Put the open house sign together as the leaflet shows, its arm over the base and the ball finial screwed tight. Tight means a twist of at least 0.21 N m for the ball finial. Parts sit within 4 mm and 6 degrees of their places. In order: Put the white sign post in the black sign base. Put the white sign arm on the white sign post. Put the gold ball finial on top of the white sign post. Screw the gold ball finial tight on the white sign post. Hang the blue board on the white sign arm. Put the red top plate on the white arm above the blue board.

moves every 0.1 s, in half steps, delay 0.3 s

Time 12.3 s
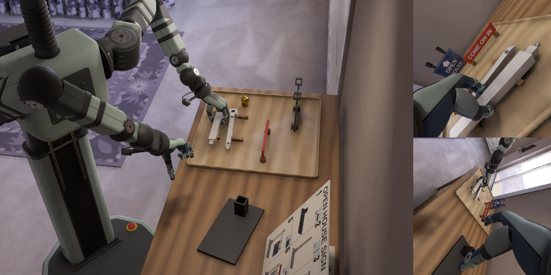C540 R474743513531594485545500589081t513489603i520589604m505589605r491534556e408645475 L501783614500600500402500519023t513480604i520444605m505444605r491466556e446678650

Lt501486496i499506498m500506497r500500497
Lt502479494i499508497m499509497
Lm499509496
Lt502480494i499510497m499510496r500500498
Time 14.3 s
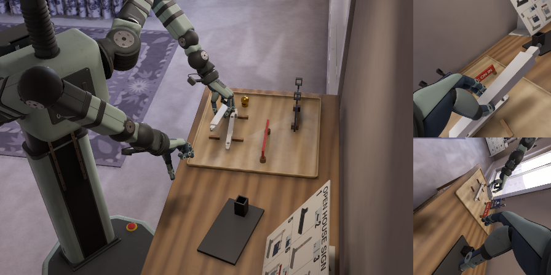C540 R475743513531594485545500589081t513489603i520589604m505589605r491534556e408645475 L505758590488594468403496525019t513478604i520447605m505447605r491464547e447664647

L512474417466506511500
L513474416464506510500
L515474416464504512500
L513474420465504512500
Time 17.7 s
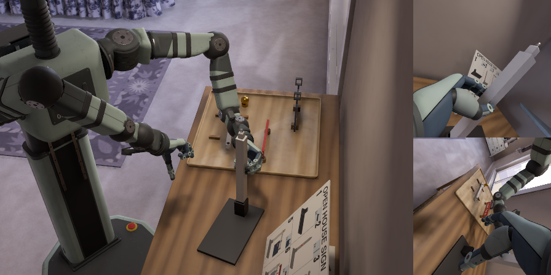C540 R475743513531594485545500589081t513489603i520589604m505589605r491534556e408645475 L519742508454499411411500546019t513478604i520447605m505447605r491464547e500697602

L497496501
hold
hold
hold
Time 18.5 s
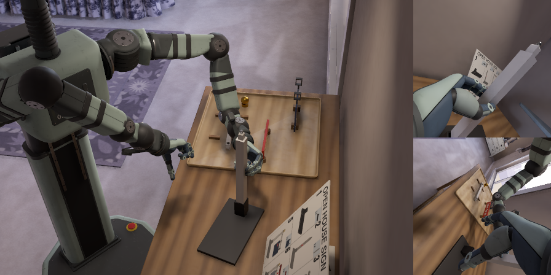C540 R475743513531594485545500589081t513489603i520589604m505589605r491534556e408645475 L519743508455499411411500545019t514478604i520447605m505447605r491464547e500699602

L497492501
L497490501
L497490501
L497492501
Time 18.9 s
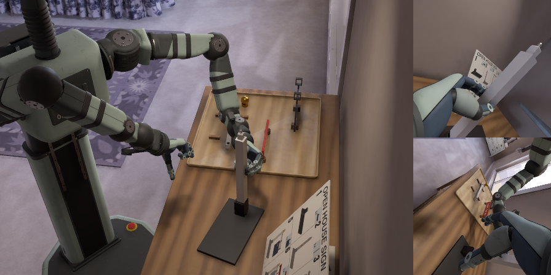C540 R475743513531594485545500589081t513489603i520589604m505589605r491534556e408645475 L519743508455499411411500545019t514478604i519447605m505447605r491464547e500698603

hold
hold
hold
hold
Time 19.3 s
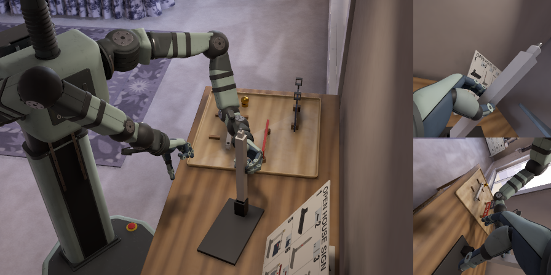C540 R475743513531594485545500589081t513489603i520589604m505589605r491534556e408645475 L519741508455499411411500545019t513478604i519447605m505447605r491464547e500697603

L496498500
L493500501502498501500t500480494i500510497
L493504501
L495506502502498501500
L496508500
L497508501
L497510501
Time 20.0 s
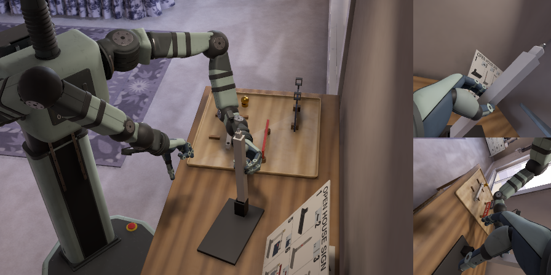C540 R474743513531594485545500589081t513489603i520589604m505589605r491534556e408645475 L518742508455499411411499545019t512478604i520447605m505446605r491464547e500697604

L496512503
L497496501
hold
hold
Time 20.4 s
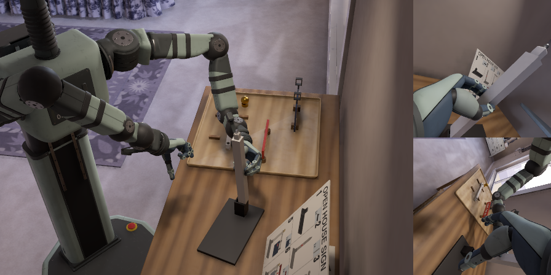C540 R474743513531594485545500589081t513489603i520589604m505589605r491534556e408645475 L518744508456499410410500544019t513478604i520447605m506446605r491464547e500698603

hold
hold
hold
L497494501
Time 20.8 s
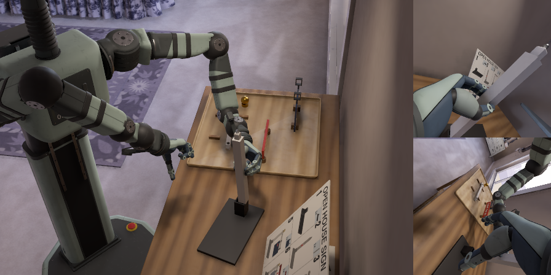C540 R475743513531594485545500589081t513489603i520589604m505589605r491534556e408645475 L518743508456499410410499544019t512478604i520447605m506446605r491464547e500698603

L497492501
L497488501
L497488501
hold
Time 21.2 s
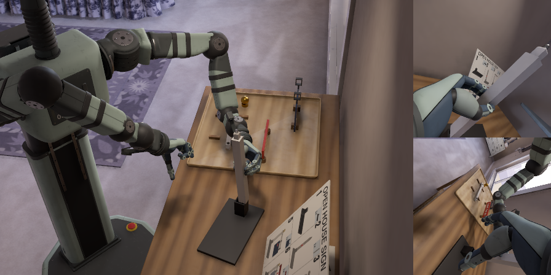C540 R475743513531594485545500589081t513489603i520589604m505589605r491534556e408645475 L518743508456500410410499544019t512478604i520447605m506446605r491464547e500698603

L496494498
Lt503480494m499510496
hold
L497498501
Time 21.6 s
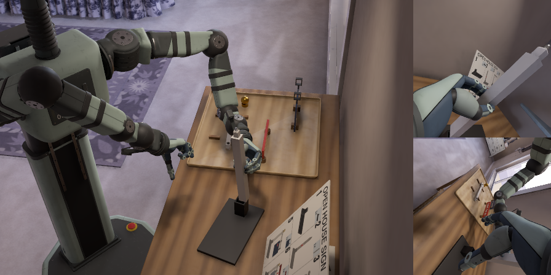C540 R474743513531594485545500589081t513489603i520589604m505589605r491534556e408645475 L518742508456500410410499544019t512478604i520447605m506446605r491464547e500697604

hold
hold
hold
hold
L498498499503498504500
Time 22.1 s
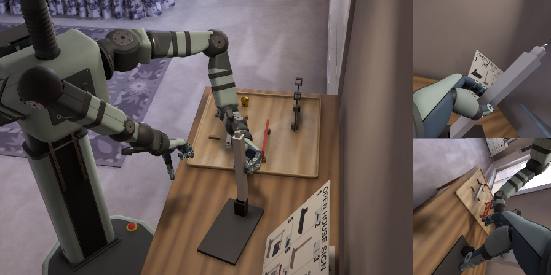C540 R475743513531594485545500589081t513489603i520589604m505589605r491534556e408645475 L518742508456500410410499544019t513478604i520447605m505446605r491464547e500697604

L498500499504498506500
L496502498504500506500
L496504498502500505500
L498504499
L498506499
L497508501
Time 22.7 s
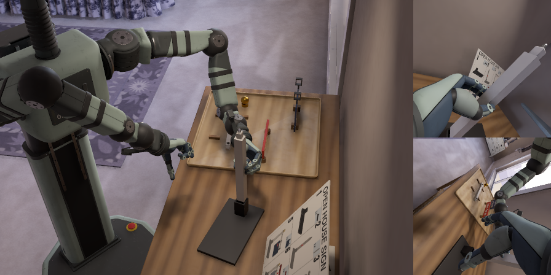C540 R474743513531594485545500589081t513489603i520589604m505589605r491534556e408645475 L518742508456500410410495544019t513478604i520447605m505446605r491464547e500696605

L496510500
L496508500
L497508501
L497510501
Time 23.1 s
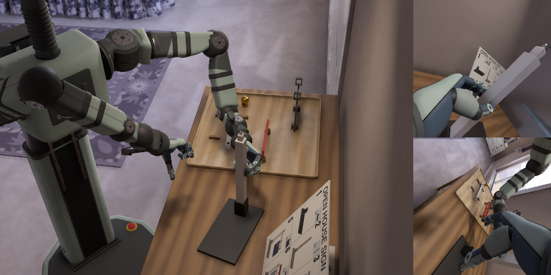C540 R475743513531594485545500589081t513489603i520589604m505589605r491534556e408645475 L518744508456499410410493543019t513478604i520447605m505446605r491464547e500697604

L498510499
L498510499
L497508501
L497508501
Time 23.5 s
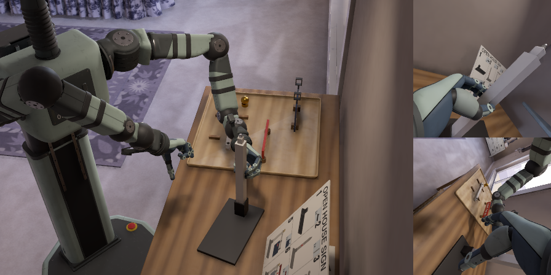C540 R474743513531594485545500589081t513489603i520589604m505589605r491534556e408645475 L518746508456499410410493543019t513478604i520447605m505446605r491464547e500699602

L496508498
L496510498
L497510501
L497510501
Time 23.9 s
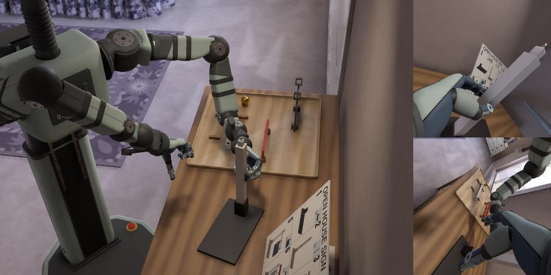C540 R475743513531594485545500589081t513489603i520589604m505589605r491534556e408645475 L518749508456499410410493543019t513478604i520447605m505446605r491464547e500700601

L496508500
L497508501m500511495
L497510501
L498510499
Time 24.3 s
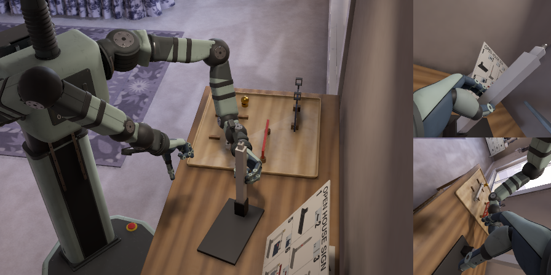C540 R475743513531594485545500589081t513489603i520589604m505589605r491534556e408645475 L518752508456499410410493543019t513478604i520447605m505446605r491464547e500702599

L498510499
L497508501
L497508501
L497508501
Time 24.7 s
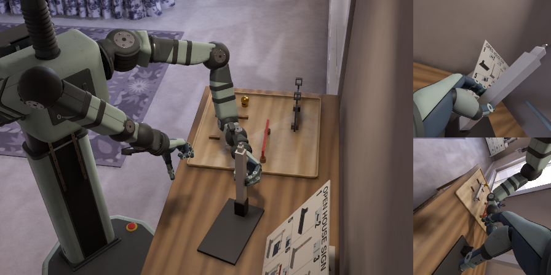C540 R474743513531594485545500589081t513489603i520589604m505589605r491534556e408645475 L518754508456499410410493544019t513478604i520447605m506447605r491464547e500704597

L496508500
L496506500
hold
hold
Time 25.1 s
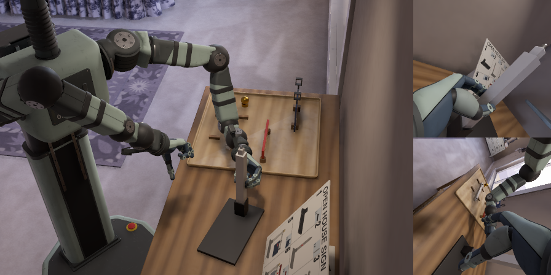C540 R475743513531594485545500589081t513489603i520589604m505589605r491534556e408645475 L518756508456499410410493543019t513478604i520447605m506447605r491464547e500706596

R500502500499500497500t500502501i500496501m500498500 L499500502t501484496i498507498m499508497
R504504500496500494500t500505501i500492501m500495500 Lt500495499i499502499m500503499
R513510501493500488500t500508501i500489501m500492500e509516495 Lt500501500i500499500m500499500
R518516504491500481500t500510501i500489500m500490500e512530488 L498500504
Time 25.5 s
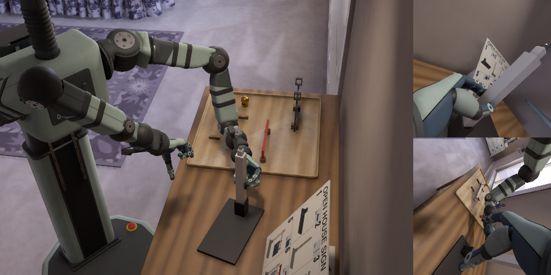C540 R474743513531594485545500589081t513489603i520589604m505589605r491534556e408645475 L518757508456499410410494543019t514478604i520447605m506447605r491464547e500707595

R527520504488500474500t500511500i500491500m500489500e517540488 L499500506i501499500m500499500
R533524505486500469500t500510500i500496500m500490500e522550491 L503500512t500501500i500499500m500499500
R537526506483500466500t500504500i500497500m500495500e522560486 L509498524t500503500i500497500m500497500
R539528505483500466500i501500500m500499500e520572481 L513498537t500501500i500498500m500498500
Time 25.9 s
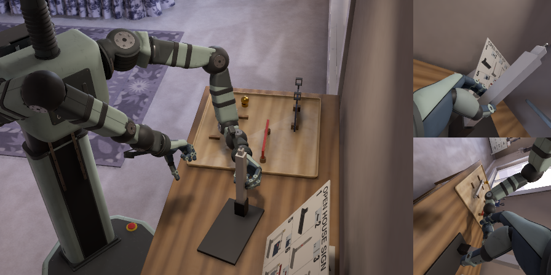C540 R478745514539590481545500589070t513497605i520578606m505582605r491534556e409648474 L518758508456499410410493544022t514481605i520446605m506445605r491464547e500707596

R540530504483502466500t500509500i500495500m500496500r500500499e518584480 L514498551505500498500t500504500i500494500m500495500r500501502
R539532503483502466500t500501500i500499500m500499500e515590483 L513496561511498496500t499506500i500492500m500493500r500501504
R535530505483500466500t500506500i500497500m500496500e515588496 L506496567516498494500i500492500m499492500r500501504
R535528505482500467500t500497500i500501500m500501500e514580504 L502498572524498491500t499503500r500501505
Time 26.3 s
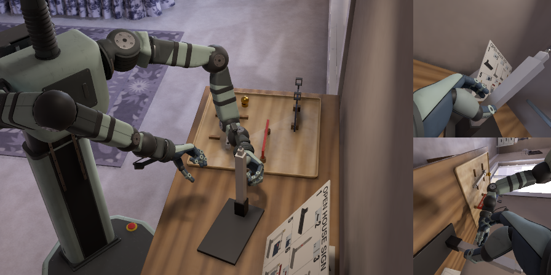C540 R487751514559576471545500590056t513505605i520573605m505573605r491534556e414661471 L521758513457499410410493543027t514482605i520444605m506443606r491464547e499707598

R529522505485500471500t500498500e512572508 L497500572531496490500r500501504
R524518505489500477500m500501500e508554515 L492504574535494488500i500499500r500501504
R517512501492500483500e511536519 L486504573535496488500
R508506502496500489500e505518513 L484504572536496488500
